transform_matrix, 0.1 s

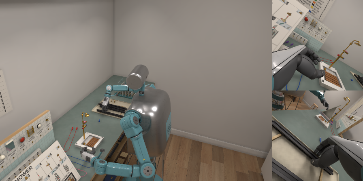R 518 -272 38, 0 0 -100, 1 100 0, 23, tips 15 28 125, 21 66 125, 4 67 125. L 348 303 111, 36 -89 -26, -93 -38 0, 31, tips 15 -23 125, 21 -70 125, 4 -70 125. Base. Camera -260 1200 1125, 28 -85 -46, -94 -34 6
right matrix: -1.000 0.007 0.001 0.518 0.007 1.000 0.003 -0.272 -0.001 0.003 -1.000 0.038; gripper: 0.023; thumb: 0.015 0.028 0.125; index: 0.021 0.066 0.125; middle: 0.004 0.067 0.125
left matrix: 0.101 -0.926 0.365 0.348 -0.240 -0.378 -0.894 0.303 0.966 0.002 -0.260 0.111; gripper: 0.031; thumb: 0.015 -0.023 0.125; index: 0.021 -0.070 0.125; middle: 0.004 -0.070 0.125
base: 0.000 0.000 0.000

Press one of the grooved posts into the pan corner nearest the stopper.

right matrix: -1.000 0.007 0.001 0.518 0.007 1.000 0.003 -0.273 -0.001 0.003 -1.000 0.035; gripper: 0.019; thumb: 0.015 0.033 0.124; index: 0.021 0.064 0.125; middle: 0.004 0.065 0.125
left thumb: 0.016 -0.023 0.125; middle: 0.004 -0.069 0.125
